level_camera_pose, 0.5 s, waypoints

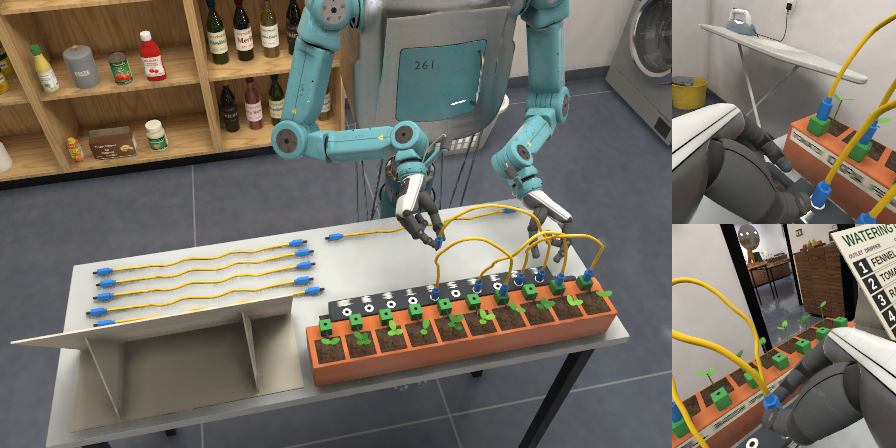R 190 853 767, 57 57 -59, -71 -2 -70, 2, tips 14 34 124, 16 58 125, 6 45 63. L 434 922 783, -22 57 -79, -96 3 29, 15, tips 15 -26 124, 15 -68 125, 6 -44 72. Base. Camera 987, -1 72 69, 100 1 0
R548713442557557441429498430002t500500500i500500500m500500500 L608730446478557421404503529015t500500500i500500500m500500500 B500500500

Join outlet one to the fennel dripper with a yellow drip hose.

R548713442557557441429498430000t502517494i503483493 L611725465479562425406507533015m500500501
